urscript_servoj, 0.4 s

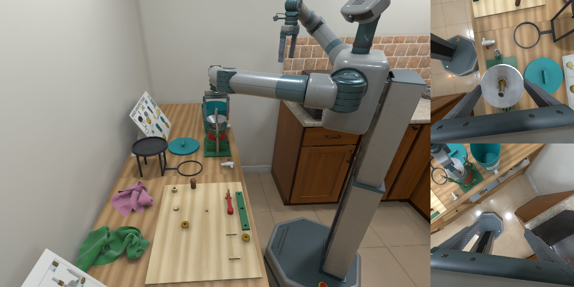R joints 121 55 -79 126 -53 108 -91, 395 -275 514, 0 0 -100, -19 -98 0, 128. L joints 90 4 -99 62 -86 92 -2, 687 9 202, -9 14 -99, 86 51 -1, 116. Torso joints 845. Base. Camera 93 1114 771, 41 -76 -51, -88 -47 -1
servoj([2.1088, 0.9665, -1.3708, 2.1925, -0.9263, 1.8839, -1.5909]) # right
rq_move(0) # right
servoj([1.5678, 0.0757, -1.7232, 1.0904, -1.5044, 1.6009, -0.0297]) # left
rq_move(24) # left
set_torso([0.845])
set_base([0.000, 0.000, 0.0000])

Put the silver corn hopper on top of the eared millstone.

servoj([1.5651, 0.0750, -1.7246, 1.0878, -1.5058, 1.5997, -0.0315]) # left
rq_move(0) # left
set_base([0.000, 0.000, -0.0003])
